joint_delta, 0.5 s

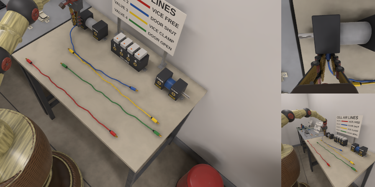R joints -1 63 7 42 0 68 26, 855 17 58, -1 0 -100, -42 -91 0, 15. Torso joints 249. Base. Camera -144 -573 1115, 52 6 -85, 28 -95 10

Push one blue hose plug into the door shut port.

R500495503504499489499485 B500500500
